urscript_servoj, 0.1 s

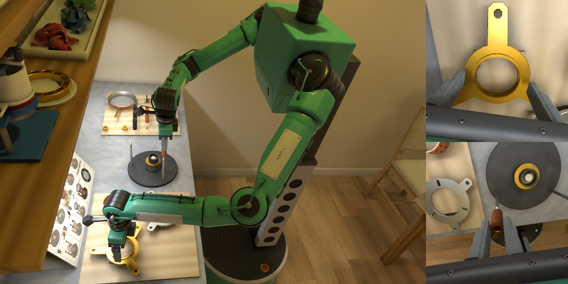R joints 52 5 -71 92 51 -103 76, 498 87 221, 0 0 -100, 0 -100 0, 19. L joints 41 39 -52 65 56 -77 7, 640 397 60, 0 0 -100, -18 -98 0, 92. Torso joints 901. Base. Camera 562 966 1015, -21 -73 -65, -98 15 14
servoj([0.9099, 0.0817, -1.2421, 1.5985, 0.8972, -1.7965, 1.3218]) # right
rq_move(211) # right
servoj([0.7078, 0.6763, -0.9029, 1.1397, 0.9691, -1.3417, 0.1295]) # left
rq_move(41) # left
set_torso([0.901])
set_base([0.000, 0.000, 0.0000])

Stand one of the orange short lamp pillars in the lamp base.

servoj([0.9012, 0.0798, -1.2486, 1.5873, 0.8864, -1.7809, 1.3162]) # right
rq_move(221) # right
set_base([0.000, 0.000, 0.0002])
